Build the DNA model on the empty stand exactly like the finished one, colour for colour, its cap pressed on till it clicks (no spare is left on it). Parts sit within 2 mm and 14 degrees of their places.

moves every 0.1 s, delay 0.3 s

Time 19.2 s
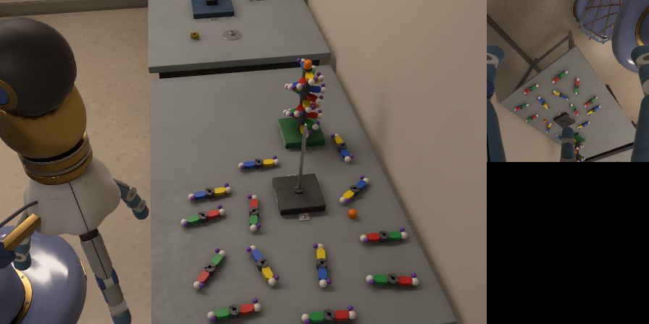C544 R460615329501600498448502585142t500418647i571541647m429541647e381560353

hold
B501503497
B505512488
B511524477
B516535466
B521544457
B524550450
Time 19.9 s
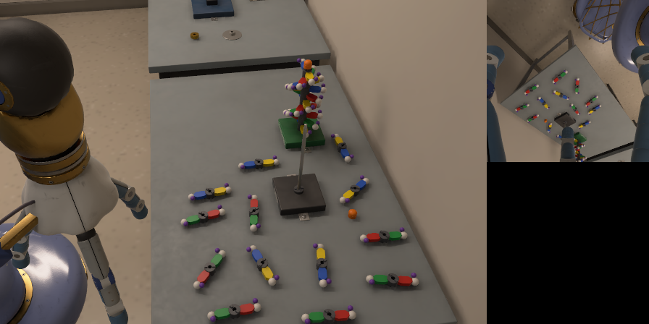C544 R459615330501600498450502586142t500418647i571541647m429541647e380560355

B526555445
B528557443
B528556444
B525552448
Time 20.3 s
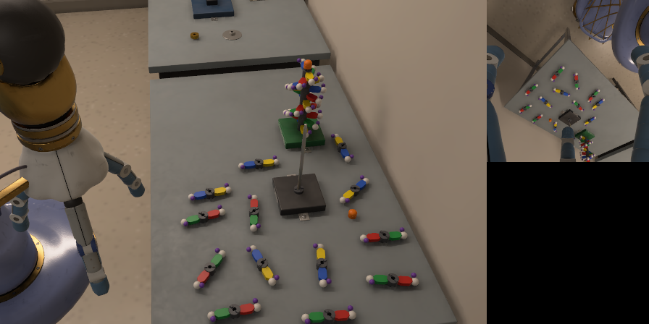C544 R454615341501600498462502592142t500418647i571541647m429541647e380560374

B521546455
B518539462
B513528472
B507516484
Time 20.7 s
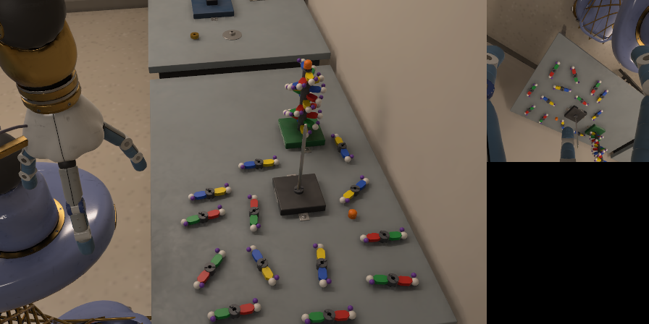C544 R450615354500600497477503597142t500418647i571541647m429541647e382560399

hold
hold
hold
hold
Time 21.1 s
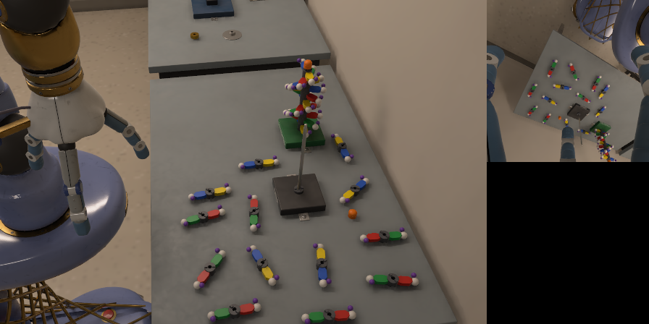C544 R449615360500600497484503599142t500418647i571541647m429541647e385560412

hold
hold
R504503503500503500500t500505500i496498500m504498500
R508506506500506500500t500510500i491495500m509495500
R514510510500509500500t500511500i490494500m510494500
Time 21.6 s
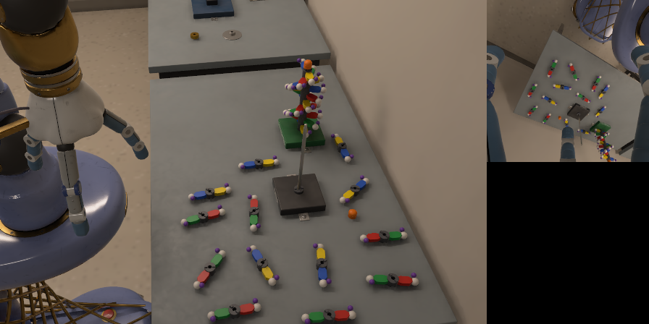C544 R449615360500600498484502599142t500418647i571541647m429541647e385560412

R518514513500512500500t500510500i491495500m509495500
R524519516500515500500t500507500i491495500m509495500
R528523519500517500500t500505500i491495500m509495500
R529525520500519499500t500505500i491495500m509495500
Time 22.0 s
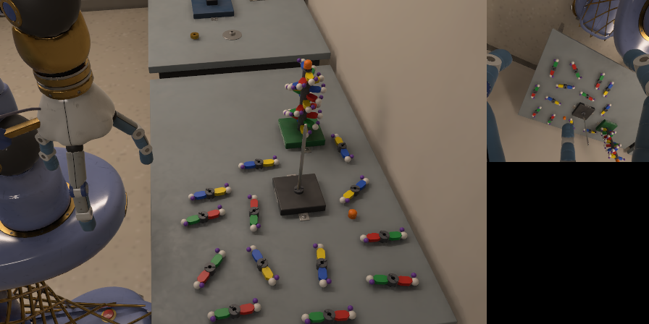C544 R452617363500600497492502600128t500428647i562536647m438536647e386560412

R528526521500519499500t500506500i491495500m509495500
R529528520500519499500t500507500i491495500m509495500
R530530520500519499500t500508500i491494500m509494500
R530532519500518499500t500508500i490494500m510494500
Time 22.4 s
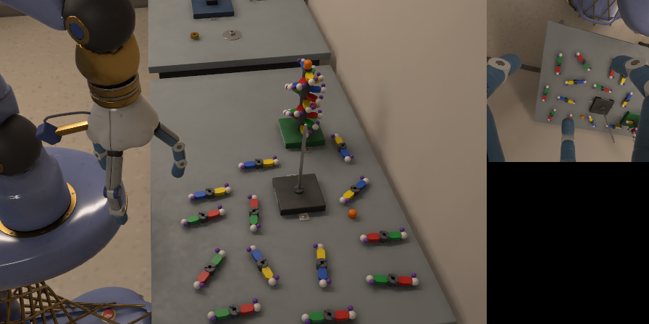C544 R463627370499600497517503599106t500436647i552530647m448530647e392560411

R530534520500518499500t500508500i490494500m510494500
R530534520500517499500t500508500i489494500m511494500
R529533519501517499500t500508500i495497500m505497500
R527534517501516499500t500511499i495497499m505497499
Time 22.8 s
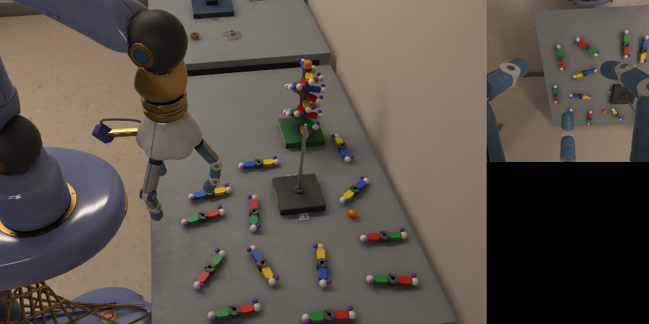C544 R475640379498600497544503590083t500445647i541523647m459523647e401560410

R527535516500515499500t500512499
R526536516500514499500t500503500i494497499m506497499
R525536516500514499500t500510498i483491495m517491495
R525537515500514499500t500503500i500500501m500500501
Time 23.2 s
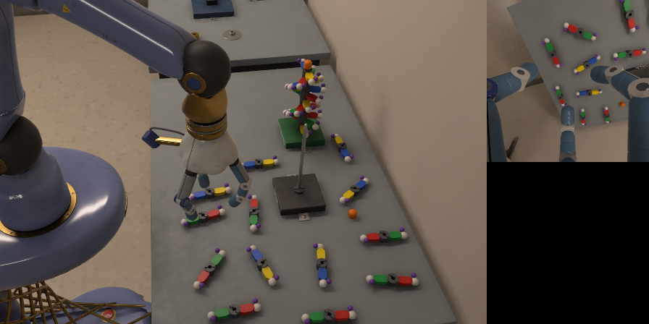C544 R487655387497600499565503576062t500456647i532518647m468518647e415563409

R525538515500513499500t500508498i495497498m505497498
R524539513500512499500t500499501i508504502m492504502
R522540512500510499500
R519535510500508499500
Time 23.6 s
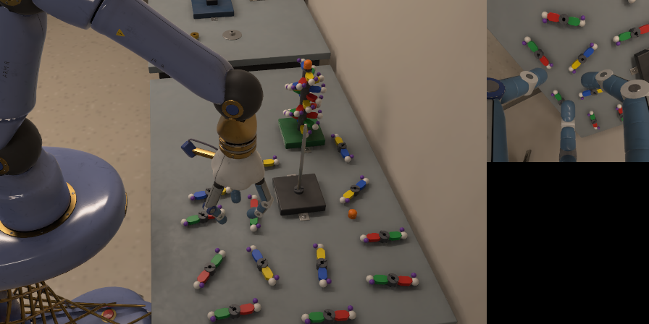C544 R497671394497600499580503561039t500467646i521513644m479513644e429568409

R515529508500506499500
R511522505500505499500
R508515503500503499500
R504507502
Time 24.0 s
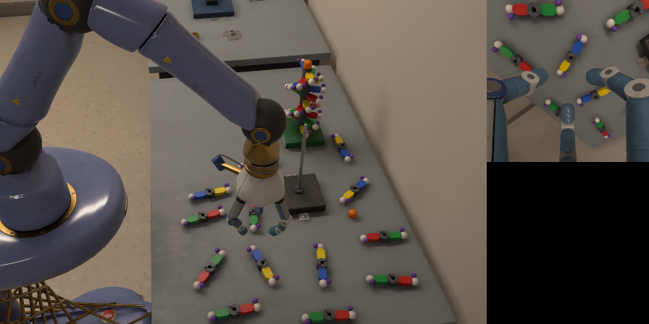C544 R507687400497600499588503547050t500466646i528516646m472516646e443576411

hold
hold
hold
R499506499
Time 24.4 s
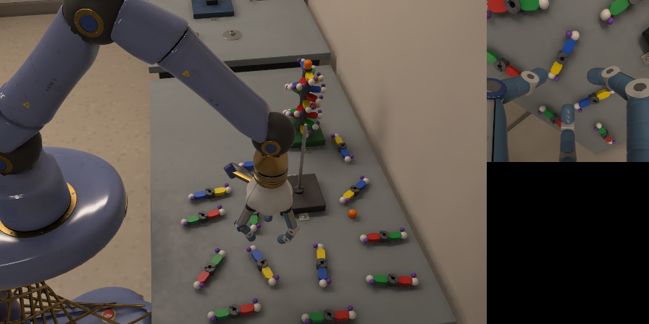C544 R510694402497600499590503543051t500466646i529517646m471517646e449580412

R499512499
R499519499
R499525498
R499527498
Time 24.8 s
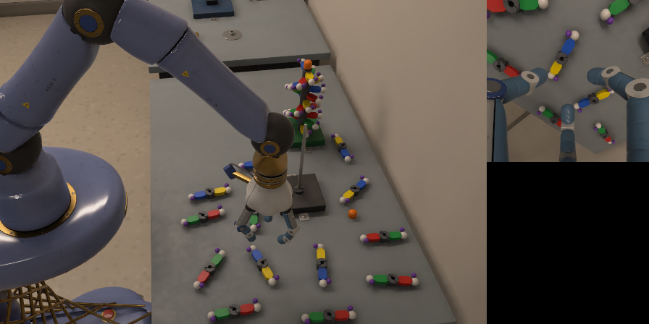C544 R510695402497600499590503543051t500466646i529517646m471517646e449580412

R499527498
R499522498
R500515499
R500507500
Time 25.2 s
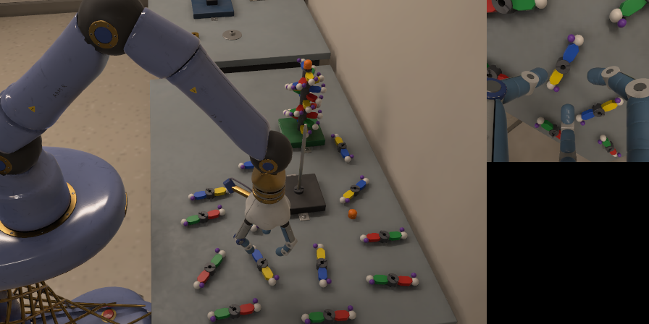C544 R510705401497600499590503543051t500466646i529517646m471517646e454584411

hold
hold
R499504500
R499508500500501500500
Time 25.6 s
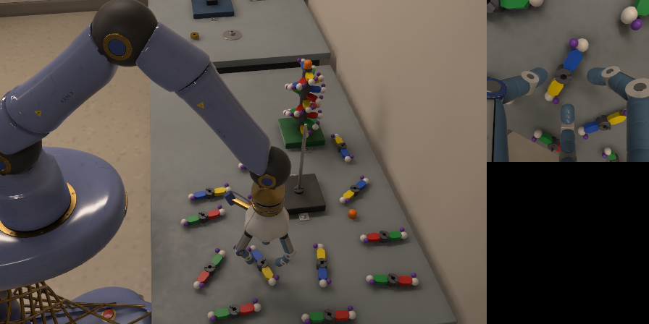C544 R510712401497600499590503543051t500466646i529517646m471517646e457588410

R499511499
R499511499
R499510499
R499509500
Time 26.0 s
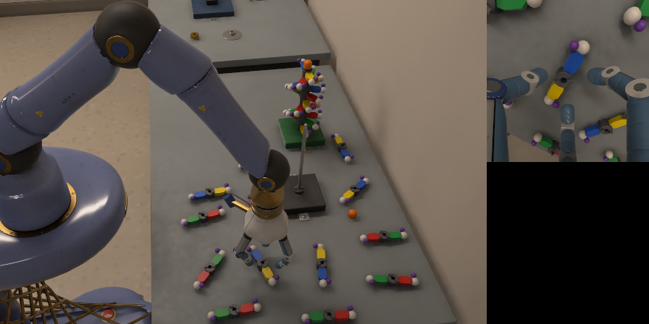C544 R509715401497600499591503542051t500466646i529517646m471517646e458589410

R500507500
R500504499
R499502499
hold
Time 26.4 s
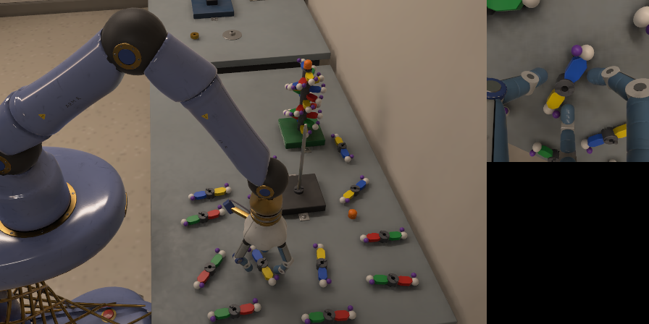C544 R509719401497600499591503542051t500466646i529517646m471517646e460591410

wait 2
Rt500505500i496498500m504498500
hold
Rt500505500i496498500m504498500
Rt500505500i496498500m504498500
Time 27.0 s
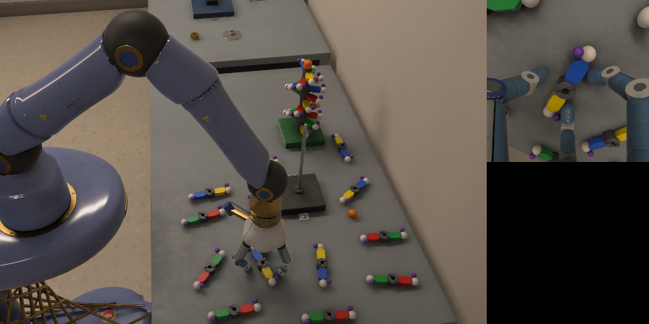C544 R509720400497600499591503542051t500466646i529517646m471517646e461592409

Rt500505500i496498500m504498500
Rt500505500i496498500m504498500
Rt500505500i496498500m504498500
Rt500505500i496498500m504498500
